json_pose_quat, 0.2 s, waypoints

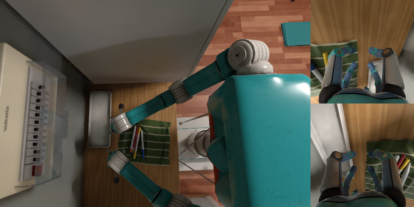R 522 -115 50, 24 -2 -97, -62 77 -17, 44, tips 0 -28 123, 28 0 123, 0 29 123, -29 0 123. L 538 44 50, 24 -1 -97, 72 68 17, 44, tips 0 29 123, 29 0 124, 0 -29 123, -29 0 123. Base. Camera 337 -31 1111, -1 -18 -98, -100 5 0
{"right": {"position": [0.522, -0.115, 0.050], "rotation": [0.109, -0.337, 0.934, -0.050], "gripper": 0.044, "thumb": [0.000, -0.028, 0.123], "index": [0.028, 0.000, 0.123], "middle": [0.000, 0.029, 0.123], "ring": [-0.029, 0.000, 0.123]}, "left": {"position": [0.538, 0.044, 0.050], "rotation": [0.114, 0.400, 0.908, 0.045], "gripper": 0.044, "thumb": [0.000, 0.029, 0.123], "index": [0.029, 0.000, 0.124], "middle": [0.000, -0.029, 0.123], "ring": [-0.029, 0.000, 0.123]}, "base": [0.000, 0.000, 0.000]}

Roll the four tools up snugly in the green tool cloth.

{"right": {"position": [0.523, -0.117, 0.039], "rotation": [0.101, -0.338, 0.935, -0.047], "thumb": [0.000, -0.029, 0.123], "index": [0.029, 0.000, 0.123]}, "left": {"position": [0.538, 0.044, 0.039], "rotation": [0.106, 0.404, 0.908, 0.042], "gripper": 0.045}}
